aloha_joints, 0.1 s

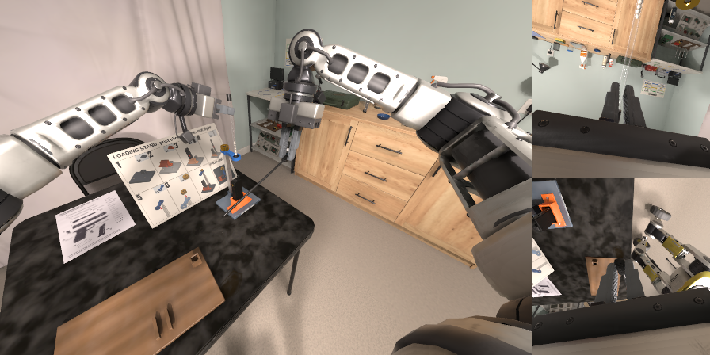R joints 94 46 -75 87 -73 106 101, 456 -217 1063, -15 21 -97, -82 -57 0, 13. L joints 89 6 -75 51 -74 37 -28, 658 -121 1120, 45 -81 -38, 87 49 0, 8. Torso joints 398. Base. Camera 120 -31 1284, 74 -29 -61, -36 -93 0
[1.550, 0.097, -1.313, 0.891, -1.291, 0.642, -0.485, 0.07, 1.649, 0.811, -1.311, 1.515, -1.267, 1.854, 1.759, 0.12, 0.398, 0.000, 0.000, 0.000]

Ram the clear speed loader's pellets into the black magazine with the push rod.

[1.513, 0.103, -1.319, 0.905, -1.299, 0.614, -0.502, 0.00, 1.649, 0.811, -1.311, 1.515, -1.267, 1.855, 1.759, 0.00, 0.398, 0.000, 0.000, 0.000]
